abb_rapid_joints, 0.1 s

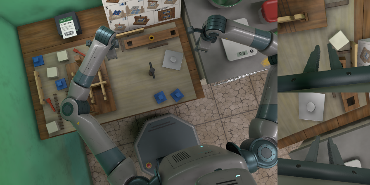R joints 81 44 -73 106 -94 102 3, 594 -242 142, 0 -1 -100, 84 -54 0, 24. L joints 74 28 -66 80 73 -103 134, 703 190 91, 0 0 -100, 100 -6 0, 24. Torso joints 724. Base. Camera 358 155 1199, 9 -3 -100, -30 -95 0
T_ROB_R: MoveAbsJ [80.9,43.5,-73.0,105.8,-93.9,102.2,3.2], vmax, fine, tool0;
T_ROB_R: g_MoveTo 24.3;
T_ROB_L: MoveAbsJ [74.3,27.7,-66.1,80.1,72.7,-103.2,134.1], vmax, fine, tool0;
T_ROB_L: g_MoveTo 24.0;
Set_torso [723.7];
Set_base [0.0,0.0,0.0];

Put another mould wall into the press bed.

T_ROB_R: MoveAbsJ [80.8,43.5,-73.0,105.8,-94.0,102.2,3.2], vmax, fine, tool0;
T_ROB_L: MoveAbsJ [74.5,26.9,-66.2,79.1,72.6,-103.1,133.9], vmax, fine, tool0;
Set_base [0.0,-0.1,0.0];
